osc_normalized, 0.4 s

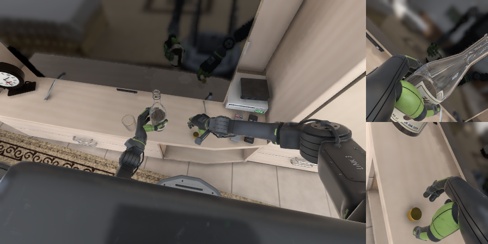R 444 5 61, -1 0 -100, 65 76 0, 61, tips 15 9 125, 24 85 126, 6 84 125, -10 40 66, -21 39 60. L 431 171 191, 69 -72 -9, -72 -69 -8, 56, tips 15 -11 124, 21 -83 125, 3 -83 125, -13 -84 122, -29 -90 109. Camera 85 11 809, 47 8 -88, 17 -98 0

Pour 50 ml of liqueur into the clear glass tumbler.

[-0.005, 0.031, 0.028, 0.051, 0.033, -0.035, -0.27, 0.000, 0.000, 0.000, 0.000, 0.000, 0.000, 0.000, 0.000, 0.000, 0.000, 0.000, 0.000, 0.000, 0.000, 0.000, -0.048, 0.295, 0.103, 0.180, 0.031, 0.022, 0.13, -0.007, -0.004, 0.000, 0.000, 0.000, 0.000, 0.000, 0.000, 0.000, 0.000, 0.000, 0.000, 0.011, -0.004, -0.005]
